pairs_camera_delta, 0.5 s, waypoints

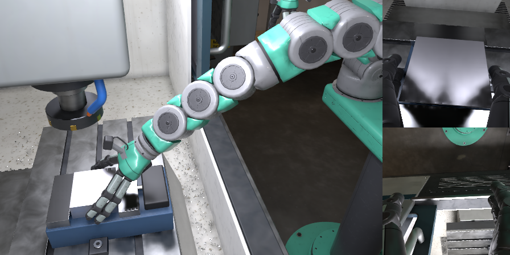R 274 -281 1042, 0 81 59, 19 58 -80, 126, tips 0 -75 146, 12 74 147, -12 74 147. L -212 139 753, -75 62 23, -22 -57 79, 126, tips 0 75 145, 12 -74 147, -12 -74 147. Camera 639, 0 -81 -59

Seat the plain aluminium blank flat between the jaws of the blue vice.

R: position x=+0 y=+0 z=+0 | L: position x=+77 y=-56 z=-22 thumb thumb_x=+0 thumb_y=-1 thumb_z=+0 index index_x=+0 index_y=+0 index_z=+0 middle middle_x=+0 middle_y=+1 middle_z=+0
